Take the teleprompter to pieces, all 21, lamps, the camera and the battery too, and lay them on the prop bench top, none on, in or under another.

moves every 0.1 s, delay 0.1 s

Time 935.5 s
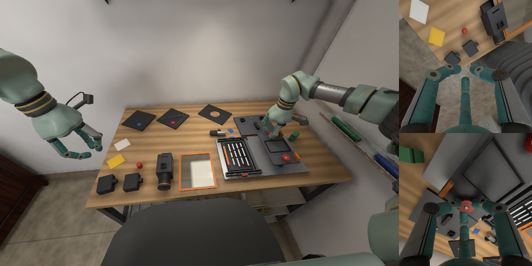C547 R588623367500600500406501466018t500484646i514512646m485505645e621551305 L425587315518598502598482510020t500518647i516491647m485491647e368540263 E494546

R500498499500478500500i491487494
R500499499500506500500i491486493m515499494
hold
hold
hold
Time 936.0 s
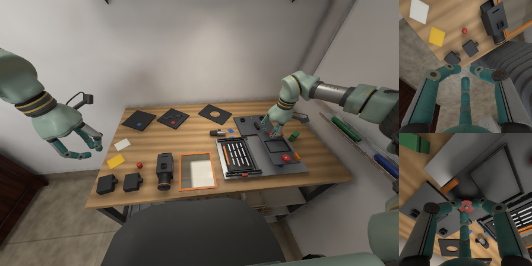C547 R588623367500600500410500456018t500484646i515511646m486506645e621551305 L425587315518598502598482510020t500518647i516491647m485491647e368540263 E494546

Rm511498495
R500499499500499500500t500505498i494494497m505499498
Rt500501500i499500500m499500500
Rt500498500i501501500m498501500
Rt500497500i502501500m497501500
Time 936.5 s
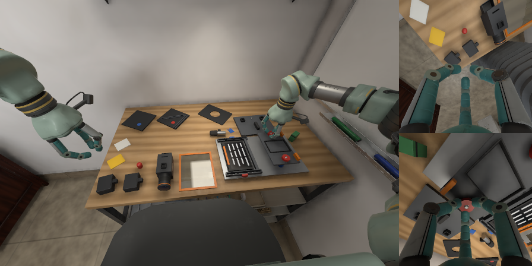C547 R588623367500600500408500460018t500484646i517511647m487506645e621551305 L425587315518598502598482510020t500518647i516491647m485491647e368540263 E494546

Rt500495500i503502500m496503500
hold
Ri501500500m497503501
Rt500499500m498502501
Rt500499500i500499500m498502501
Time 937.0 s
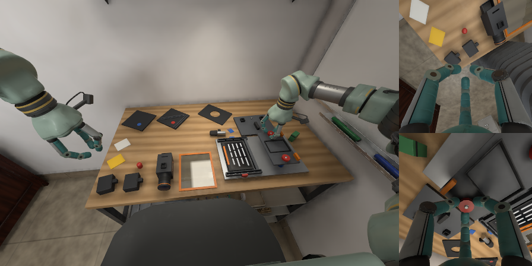C547 R588623367500600500409500459028t500478646i520513647m482510645e621551305 L425587315518598502598482510020t500518647i516491647m485491647e368540263 E494546

Rt500499500
hold
hold
Rt500499500
hold
hold
hold
hold
R500498499m499501500
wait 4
R501498499500501500500
hold
R501498499500502500500
hold
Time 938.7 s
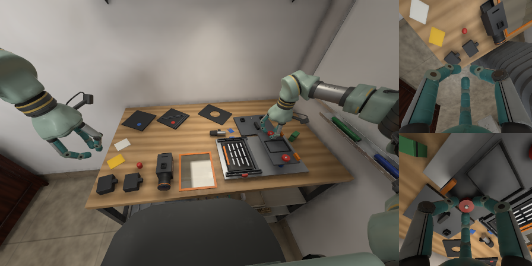C547 R588622367500600500408500460031t500476646i520512647m480512646e621551305 L425587315518598502598482510020t500518647i516491647m485491647e368540263 E494546

hold
hold
R500499498
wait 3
Rt500503500i497498500m503498500
Rt500504500i496497500
Rt500504500i496497500m503498500
